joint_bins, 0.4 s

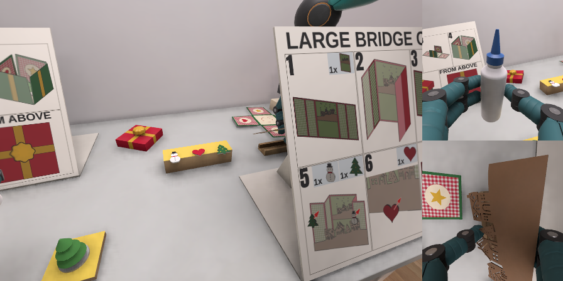R joints 92 92 -115 109 94 -52 -127, 365 -435 48, 0 0 -100, -93 38 0, 22, tips 0 -19 145, 12 19 146, -12 20 146. L joints 10 37 -42 133 -28 -36 132, 411 57 147, 86 -50 -8, -50 -84 -21, 25, tips 0 22 145, 12 -20 147, -12 -21 146. Torso joints 485. Base. Head -38 32. Camera 179 -55 263, 67 -52 -53, -61 -79 0

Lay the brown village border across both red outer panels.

129 129 129 129 129 126 128 27 128 127 128 128 128 128 128 124 128 128 128 128 128 128 128 128 21 128 128 128 128 128 128 128 128 128 128 128 128 128 128 128
